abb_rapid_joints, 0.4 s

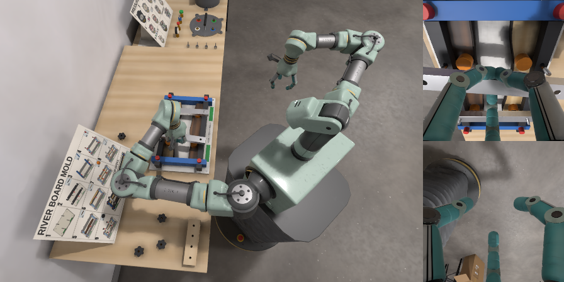R joints 119 76 -108 132 -116 113 -56, 334 -355 170, 0 1 -100, -29 -96 -1, 64, tips 0 -40 147, 35 20 147, -35 20 146. L joints 82 45 -75 118 -134 124 104, 437 199 123, 1 -1 -100, 26 97 -1, 16, tips 0 8 144, 5 1 144, -29 -20 146. Torso joints 377. Base. Camera 6 358 1002, 34 -27 -90, -65 -76 -1
T_ROB_R: MoveAbsJ [118.7,76.2,-108.3,131.8,-115.7,112.9,-55.7], vmax, fine, tool0;
T_ROB_R: g_MoveTo 64.0;
T_ROB_R: Set_thumb [0.0,-40.0,146.9];
T_ROB_R: Set_index [34.7,20.0,146.8];
T_ROB_R: Set_middle [-34.7,20.0,146.5];
T_ROB_L: MoveAbsJ [82.1,45.0,-75.4,117.9,-134.4,123.7,103.9], vmax, fine, tool0;
T_ROB_L: g_MoveTo 16.3;
T_ROB_L: Set_thumb [0.0,8.3,144.1];
T_ROB_L: Set_index [5.4,0.5,144.2];
T_ROB_L: Set_middle [-28.8,-19.5,146.2];
Set_torso [377.4];
Set_base [0.0,0.0,0.0];

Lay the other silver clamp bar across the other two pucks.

T_ROB_R: g_MoveTo 63.9;
T_ROB_R: Set_thumb [0.0,-40.8,146.4];
T_ROB_R: Set_index [35.1,20.2,146.5];
T_ROB_R: Set_middle [-35.2,20.4,146.5];
T_ROB_L: MoveAbsJ [80.5,45.3,-74.5,118.0,-135.2,123.2,107.2], vmax, fine, tool0;
T_ROB_L: g_MoveTo 23.4;
T_ROB_L: Set_thumb [0.0,-16.6,126.1];
T_ROB_L: Set_index [-27.9,15.7,112.3];
T_ROB_L: Set_middle [9.3,4.9,122.3];
Set_base [0.0,0.1,0.0];
